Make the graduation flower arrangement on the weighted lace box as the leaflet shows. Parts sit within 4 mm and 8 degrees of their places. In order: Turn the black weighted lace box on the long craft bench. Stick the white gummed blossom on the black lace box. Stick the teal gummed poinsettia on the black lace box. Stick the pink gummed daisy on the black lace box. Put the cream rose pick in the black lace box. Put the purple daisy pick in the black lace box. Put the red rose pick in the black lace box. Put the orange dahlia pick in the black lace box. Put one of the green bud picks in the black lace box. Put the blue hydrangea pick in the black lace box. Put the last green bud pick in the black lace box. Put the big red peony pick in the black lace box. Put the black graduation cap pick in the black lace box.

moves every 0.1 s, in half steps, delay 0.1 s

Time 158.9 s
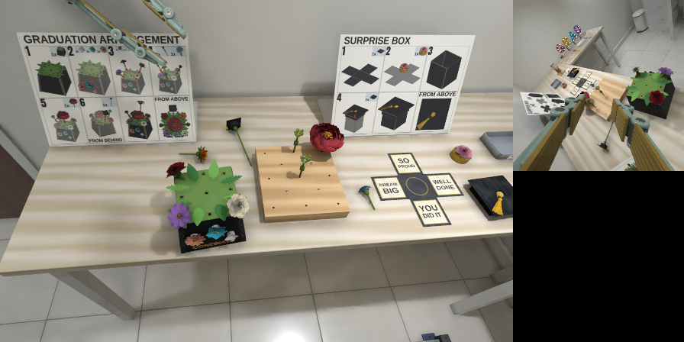C553 R460579386578556472438561450056e376438340

R514492501522534507500
R514494501522534507500
R512496503519532509500
R514496501519534509503
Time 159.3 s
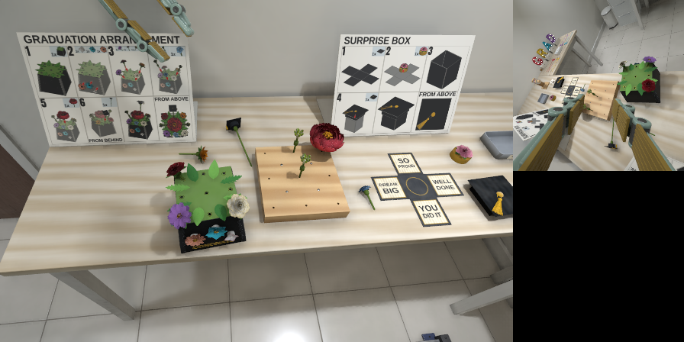C553 R463577386567565463426563477060e382437338

R514496501519534509500
R514498503519534511500
R512498503519532511500
R514500501519534513503
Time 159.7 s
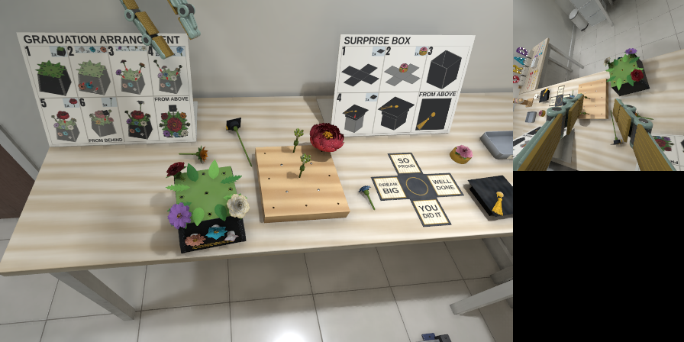C553 R465576386552574458419559504063e389438336

R512502499519534513500
R514504499517534513500
R512508501517534515500
R514510503517534515504
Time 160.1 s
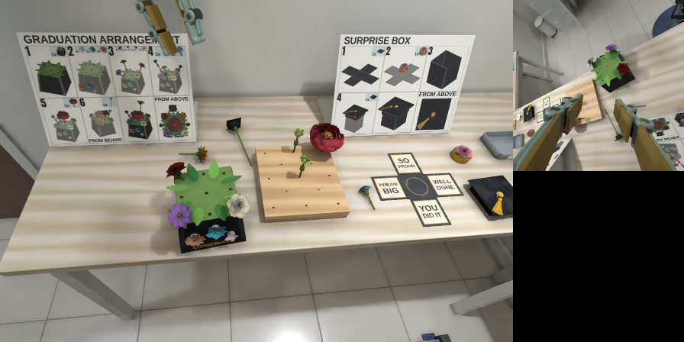C553 R468576386535583458419550531066e397439334

R514510501517534515500
R512510501517534517500
R514512501517534517500
R516514499515534519504
